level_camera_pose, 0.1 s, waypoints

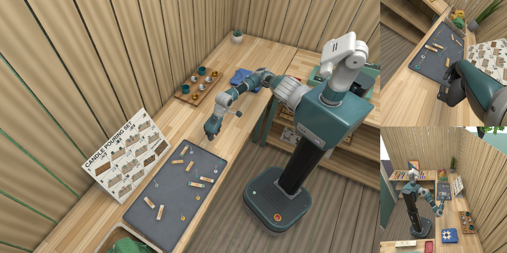R 64 1072 742, 0 100 0, -62 0 -79, 6, tips 17 31 106, 18 61 108, 6 43 74, -10 40 66, -21 40 59. Base. Camera 1187, -5 79 61, 100 6 0
R516768436500600500438500421006t500500500i500500500m500500500r500500500l500500500 B500500500

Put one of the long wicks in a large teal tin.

R520768423501600499445499416003t500502499i500498499m500500499r500500499l500499500 B501500500
